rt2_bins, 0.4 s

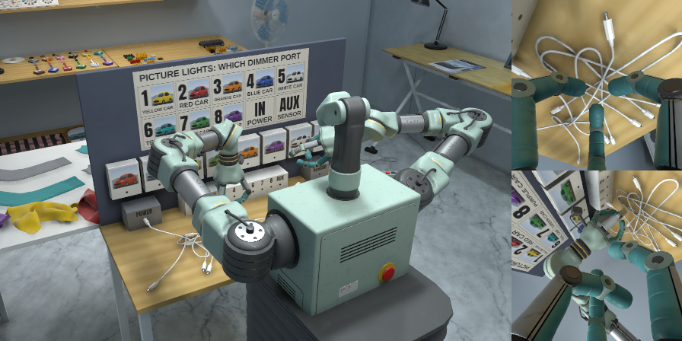R 433 -180 260, 64 59 -49, -77 49 -41, 35, tips 0 28 103, 21 12 147, -21 12 147. L 545 -7 81, 0 1 -100, -41 -91 0, 28, tips 0 22 133, 19 -11 133, -19 -11 132. Base. Camera -667 623 924, 76 -45 -47, -51 -86 0

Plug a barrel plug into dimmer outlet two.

0 128 128 128 128 128 128 192 128 128 128 128 128 128 128 128 128 140 98 94 127 128 92 205 128 128 128 128 128 128 128 128 128 128 128 128
